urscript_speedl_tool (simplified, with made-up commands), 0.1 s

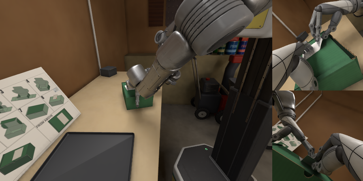R 13 309 769, -84 53 -16, -52 -85 -10, 0, tips 16 38 135, 24 51 135, 7 53 135, -11 53 132. L -21 361 673, -5 98 18, 23 19 -95, 104, tips 6 39 115, 24 -143 112, 6 -144 111, -11 -143 108. Camera 1263, -2 43 90, 100 4 0

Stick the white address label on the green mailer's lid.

right: speedl(in_tool([0.001, 0.019, -0.009, 0.00, 0.00, 0.00]), a=5)
right: rq_move(255)
right: set_thumb([-0.003, -0.013, 0.005])
right: set_index([0.000, 0.000, 0.000])
right: set_middle([0.000, 0.000, 0.000])
right: set_ring([0.000, 0.012, 0.002])
left: speedl(in_tool([0.000, 0.000, 0.000, 0.00, 0.00, 0.00]), a=5)
left: rq_move(1)
left: set_thumb([0.000, 0.000, 0.000])
left: set_index([0.000, 0.000, 0.000])
left: set_middle([0.005, 0.005, 0.010])
left: set_ring([0.000, 0.000, 0.000])
